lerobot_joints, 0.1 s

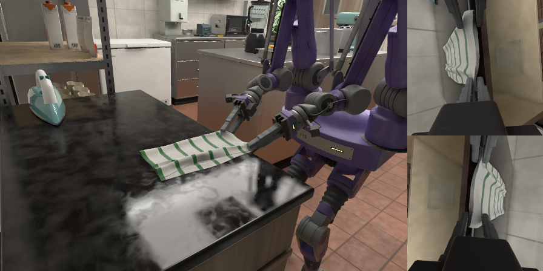R joints 0 14 164 37 24 -124, 407 -113 807, 84 26 -48, 50 0 87, 26. L joints -22 16 161 -17 20 -67, 406 5 808, 84 -26 -48, -50 1 -87, 8. Torso joints 230. Camera 918 451 1140, -55 -73 -42, -81 58 4
{"right_j1.pos": -0.5, "right_j2.pos": 14.4, "right_j3.pos": 163.6, "right_j4.pos": 37.3, "right_j5.pos": 24.5, "right_j6.pos": -124.4, "right_grip.pos": 33, "left_j1.pos": -22.0, "left_j2.pos": 16.0, "left_j3.pos": 161.4, "left_j4.pos": -16.9, "left_j5.pos": 20.3, "left_j6.pos": -67.1, "left_grip.pos": 10, "t1.pos": 230.0}

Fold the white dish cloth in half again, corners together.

{"right_j1.pos": -0.5, "right_j2.pos": 14.4, "right_j3.pos": 163.6, "right_j4.pos": 37.3, "right_j5.pos": 24.5, "right_j6.pos": -124.4, "right_grip.pos": 28, "left_j1.pos": -22.0, "left_j2.pos": 16.0, "left_j3.pos": 161.5, "left_j4.pos": -16.9, "left_j5.pos": 20.2, "left_j6.pos": -67.1, "left_grip.pos": 8, "t1.pos": 230.0}
